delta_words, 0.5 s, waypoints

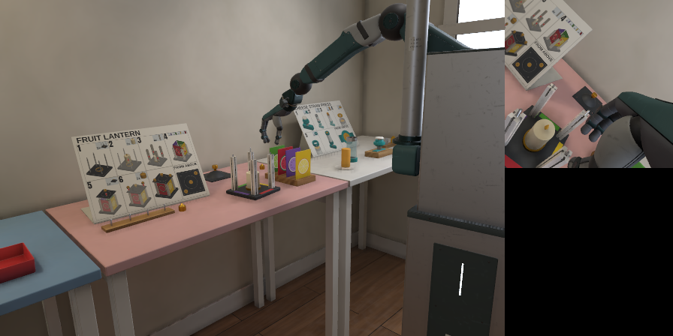R 60 238 1390, -6 100 -1, -73 -4 68, 35, tips 15 22 124, 22 72 126, 4 72 125. Base. Camera 437, -1 24 97, 100 4 0

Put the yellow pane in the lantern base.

R right 52 up 3 near 25 tipnear 12 cw 26 tipleft 18 open 1t500500500i500500500m500500500 B500500500
